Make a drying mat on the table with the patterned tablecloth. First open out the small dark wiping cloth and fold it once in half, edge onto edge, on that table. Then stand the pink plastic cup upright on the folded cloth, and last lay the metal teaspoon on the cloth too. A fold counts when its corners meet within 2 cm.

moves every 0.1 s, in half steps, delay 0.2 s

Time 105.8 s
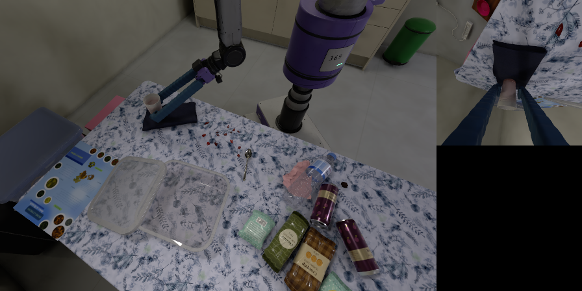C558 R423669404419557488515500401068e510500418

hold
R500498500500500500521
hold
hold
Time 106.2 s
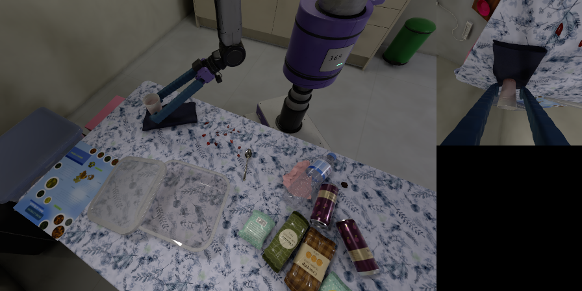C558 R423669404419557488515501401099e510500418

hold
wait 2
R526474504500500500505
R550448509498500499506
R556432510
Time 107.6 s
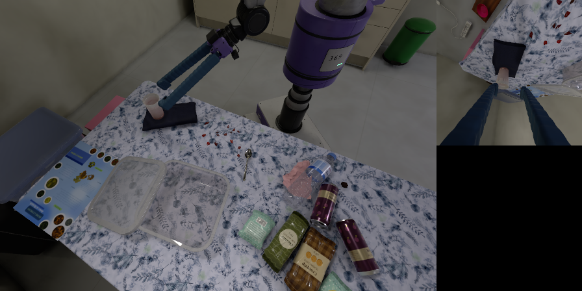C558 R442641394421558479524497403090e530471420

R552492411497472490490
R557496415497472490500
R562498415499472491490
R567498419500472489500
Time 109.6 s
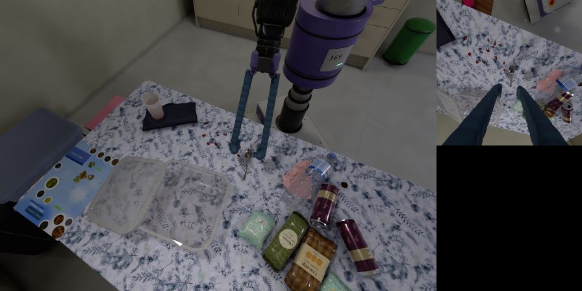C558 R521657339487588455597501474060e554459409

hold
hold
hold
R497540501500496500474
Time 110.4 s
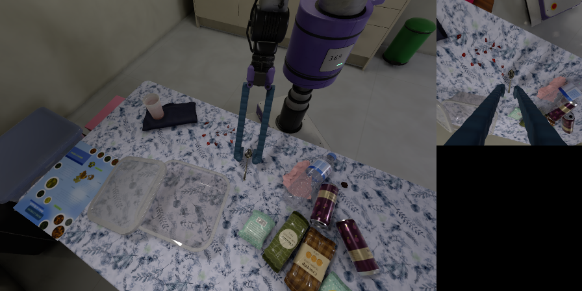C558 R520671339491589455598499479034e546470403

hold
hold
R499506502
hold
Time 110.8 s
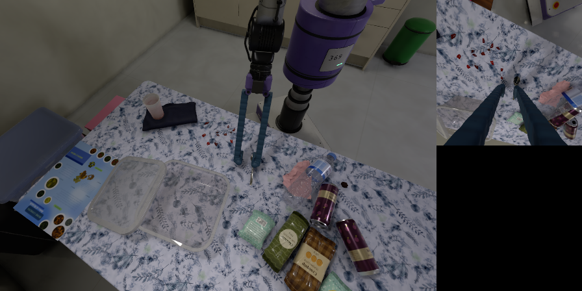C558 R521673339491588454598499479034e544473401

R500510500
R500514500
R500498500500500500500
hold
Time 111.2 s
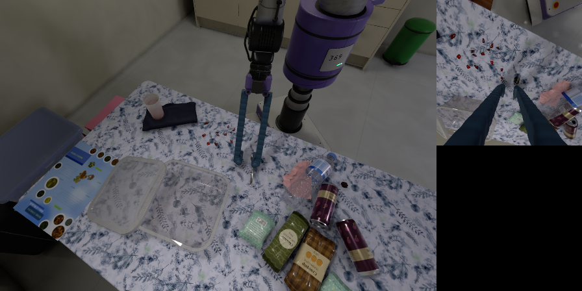C558 R520673339491588454598499479034e543473401

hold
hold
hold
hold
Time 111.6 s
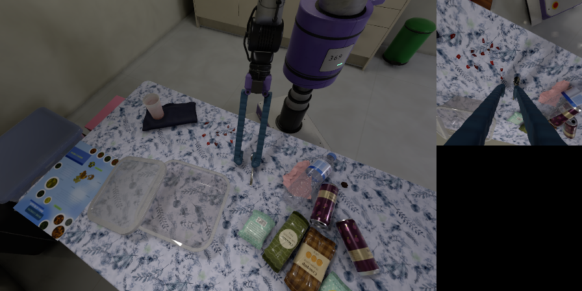C558 R521673339491588454598499479034e543473402

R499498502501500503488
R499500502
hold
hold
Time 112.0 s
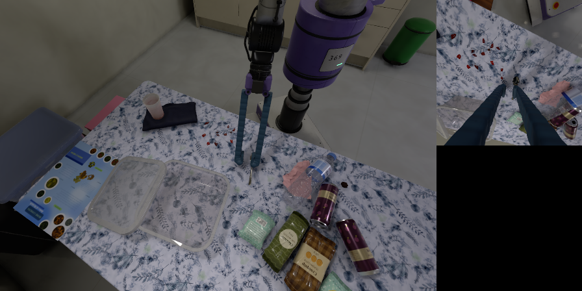C558 R521673339490588454598499479022e544473401

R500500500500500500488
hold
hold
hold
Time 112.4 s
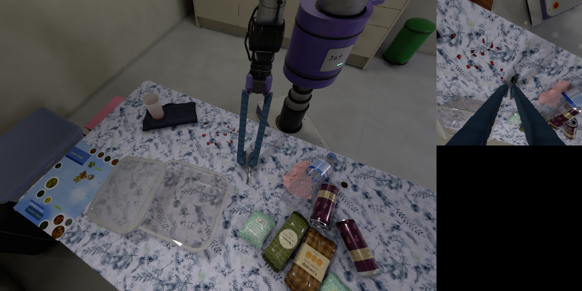C558 R521673339491588454598499479010e544473401

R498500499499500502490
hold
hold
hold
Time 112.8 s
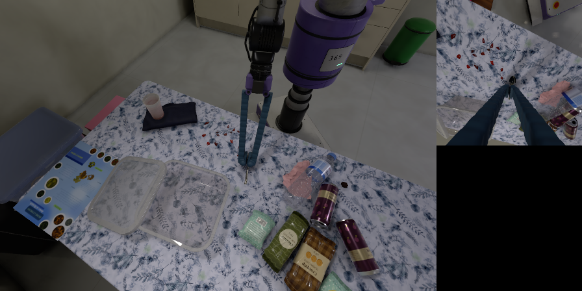C558 R521673339490588454598500479000e544473401

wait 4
R499488502
R500476500500500500522
R501466496
R504466491500500500538
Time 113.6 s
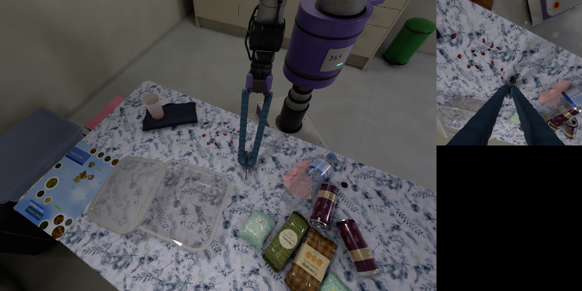C558 R521671339490588454598500479006e545471402

R504476484
R504484484
R502492490
hold
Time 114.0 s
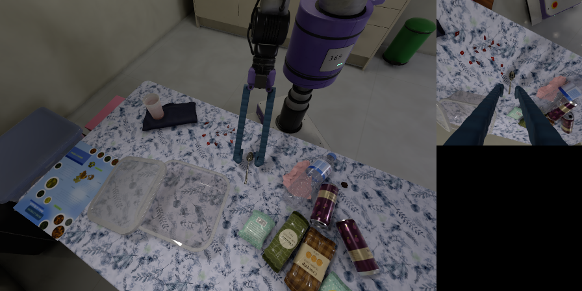C558 R521666336490588454598500479044e549467403

hold
hold
R500514500500500500497
R500530500500500500494
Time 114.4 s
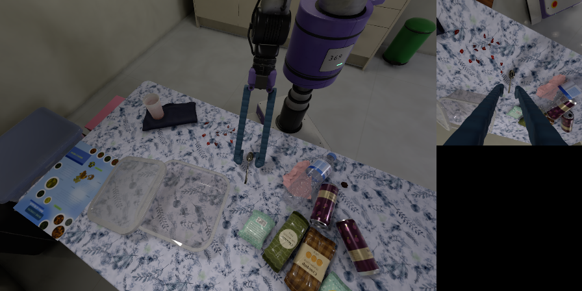C558 R521666336490588454598500479044e549467403

R500536500
R499530502
R499518502
hold
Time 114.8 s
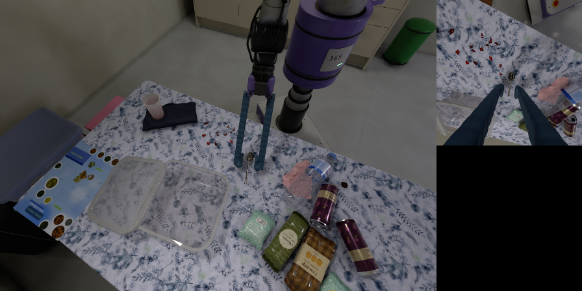C558 R521673336490588454598500479038e545473399

hold
hold
R499498502
hold
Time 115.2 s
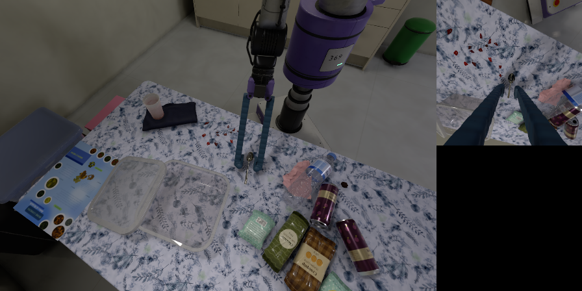C558 R521674336490588454598500479038e545474399

hold
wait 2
R500502500
R500508500
R500510500
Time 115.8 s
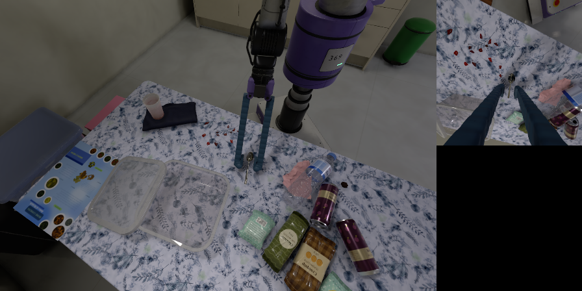C558 R521675336490588454598500479038e545474398

R499508502
R499508502
R500508500
R500498500
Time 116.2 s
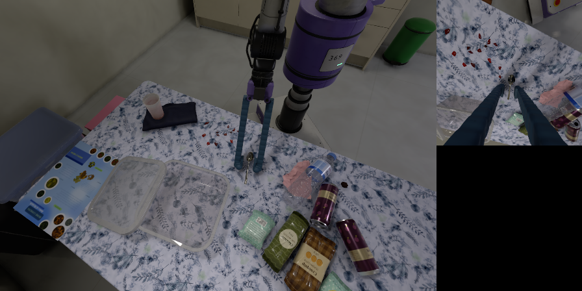C558 R521677336490588454598500479038e544476397

hold
hold
hold
hold
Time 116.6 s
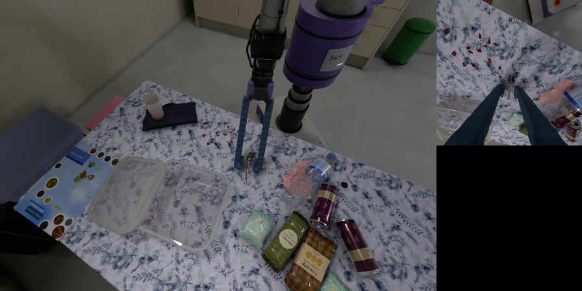C558 R521677336490588454598500479038e544476397

hold
R501498503500500500485
hold
hold
R498500499
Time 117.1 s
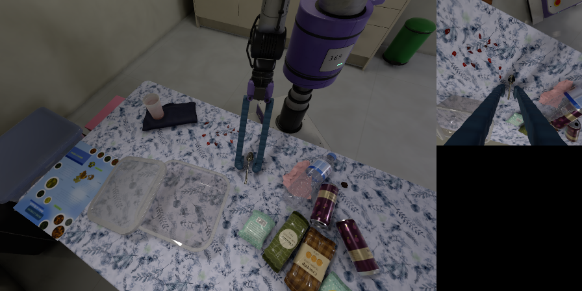C558 R522677336490588454598500479023e544476397

R498500499500500500489
hold
hold
hold
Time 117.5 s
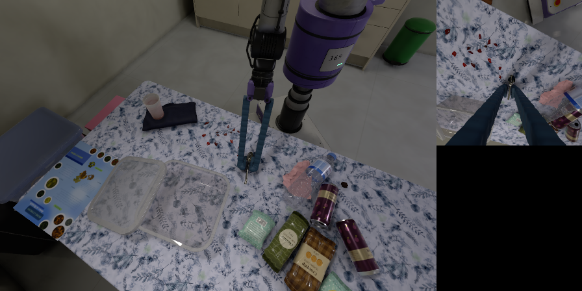C558 R521677336490588454598500479012e544476397

R500500500500500500494
R500500500500500500494
hold
hold
hold
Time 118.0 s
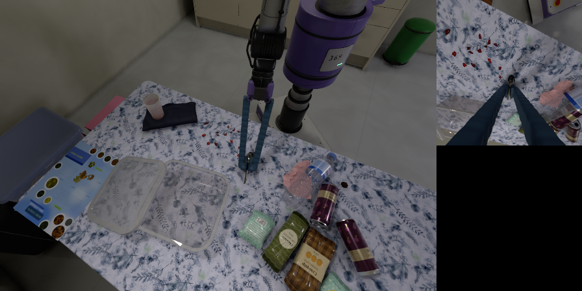C558 R521677336490588454598500479004e544476397

hold
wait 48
R500470500
R497440503
R474422516497506501500
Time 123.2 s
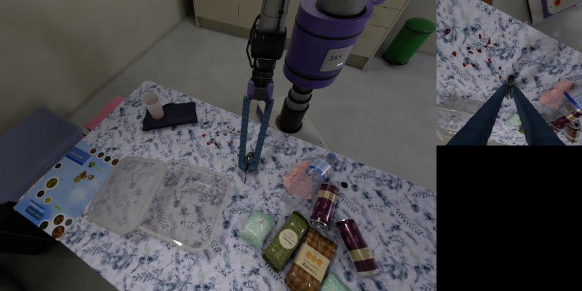C558 R521675336490588454598500479004e545474398

R443428529497514503500
R421446542497520503500
R411466551499522504500
R406484557499524502500
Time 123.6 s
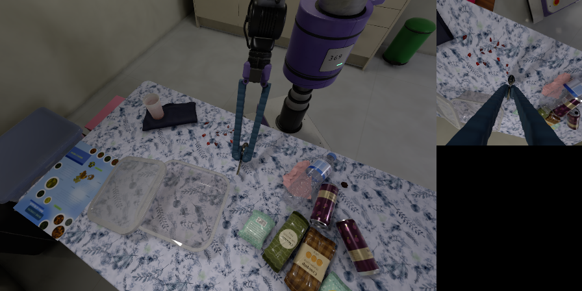C558 R511660341484587453595501470004e547463410

R407494562502524501500
R409496567502526501500
R411496568502526501500
R414496571501526503500
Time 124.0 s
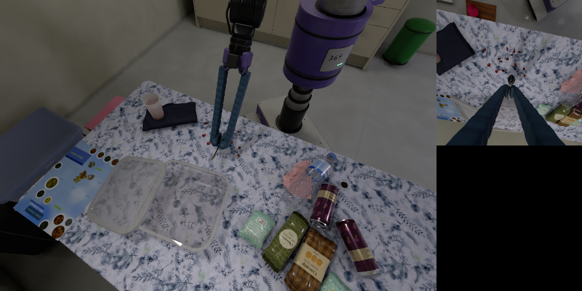C558 R491659355477587457589501454004e540463419

R414496576501526503500
R417496579504526501500
R421496580504526501500
R424496582502526501500
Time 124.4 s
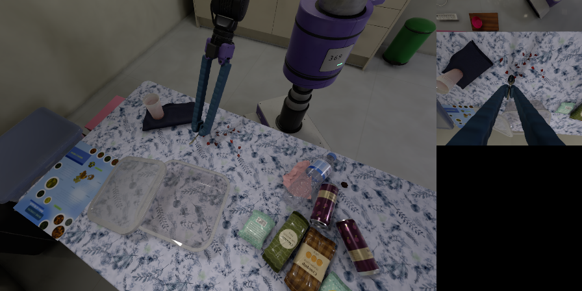C558 R472659371470587462578500438004e533463428

R427498585502526501500
R429500588502526501500
R433502587502526501500
R439516590503526499500
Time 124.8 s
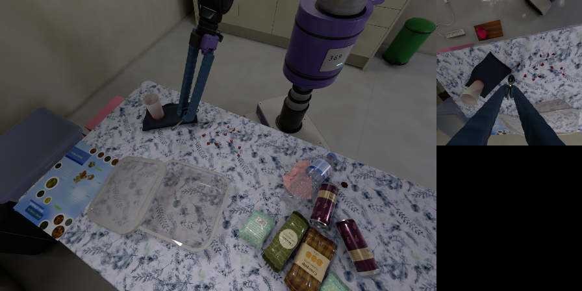C558 R457659389464588468566500425004e528464438

R448530583503522499500
R467544549502514501500
R487548516
R497532501
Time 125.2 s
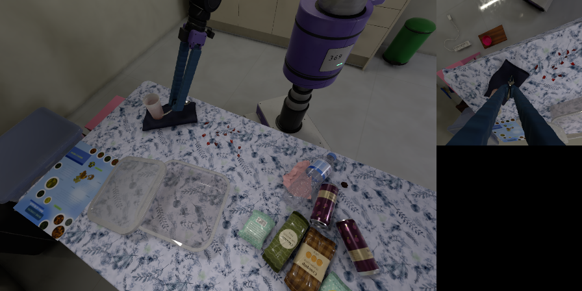C558 R446666405461588473554498416004e520469445

hold
hold
R500498500502500501500
hold
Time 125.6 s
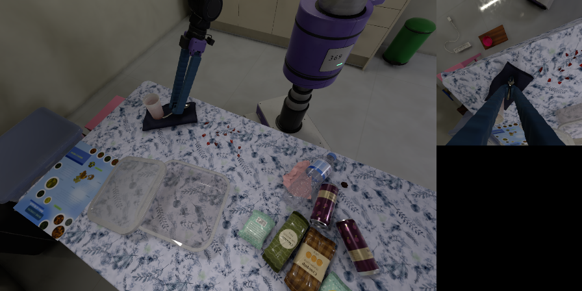C558 R446670406460588474554499416004e517473443

hold
hold
R500502500
R501506498
R500508500
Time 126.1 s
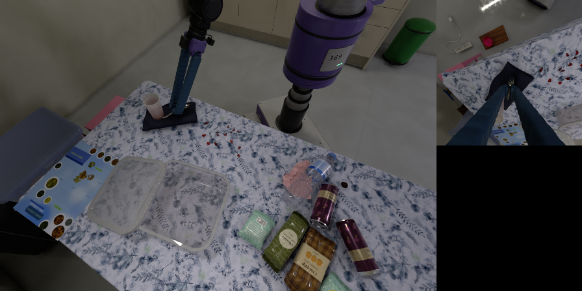C558 R446670406460588475554500416004e517473443

R500508500
R500508500
R500508500
R500508500
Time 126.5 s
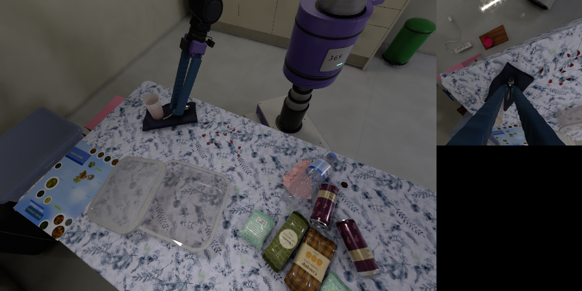C558 R446673405460588475554500416004e516475442

R500508500
R500508500
R500506500
R500498500
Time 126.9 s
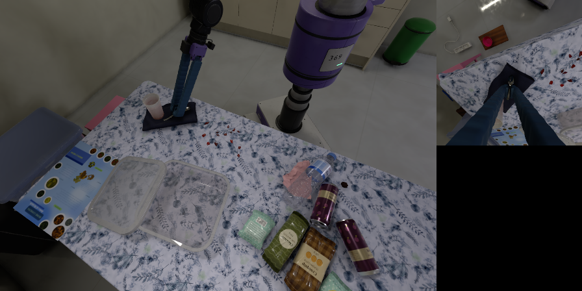C558 R446675405460588475554500416004e515477442

hold
hold
hold
hold
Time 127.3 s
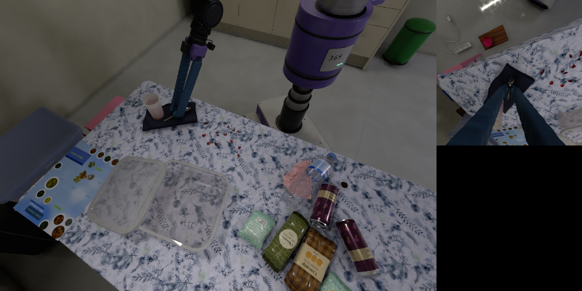C558 R446675405460588475554500416004e515477442

hold
R500498500500500500506
R499496502
R499496502500500500520
R500496500
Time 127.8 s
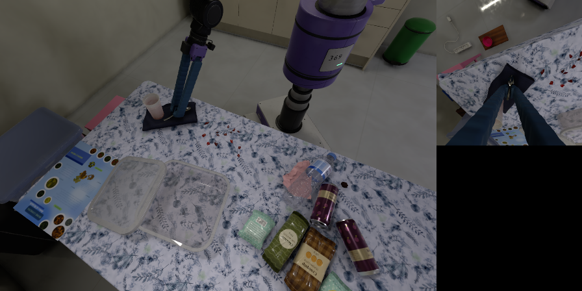C558 R446675405460588475554500416012e515477442

hold
R500496500
R500494500500500500508
R500486500
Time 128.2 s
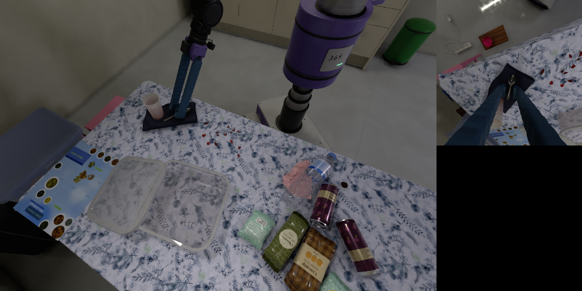C558 R446675405460588475554500416026e515476442

R500480500
R500484500
hold
R500498500
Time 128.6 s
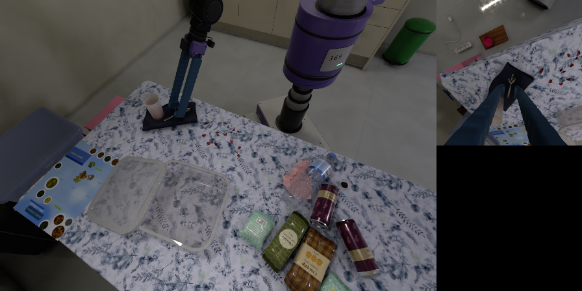C558 R446672405460588475554500416034e517474442

hold
R503490503500500500540
R515456510500500500540
R529418518500500500540
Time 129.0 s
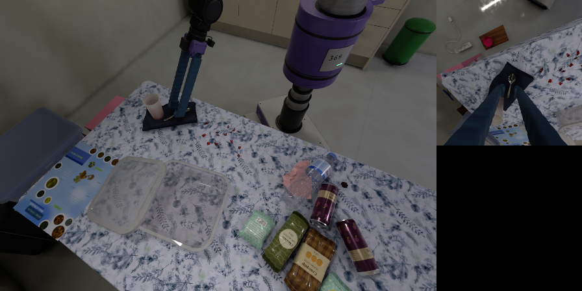C558 R446671406460588475554500416035e517473442

R542402525500500500540
R545406528501500498540
R547408529501500498540
R545412528499500497540
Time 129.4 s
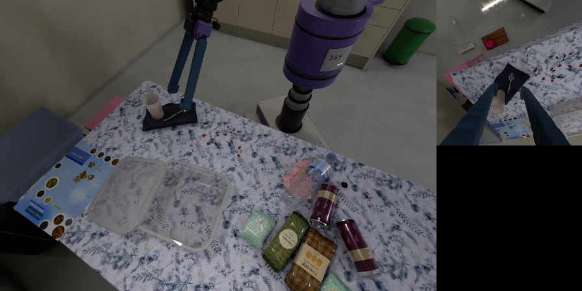C558 R454653410460588475553501415114e531457449

R528446517501500498540
R509484506
hold
hold
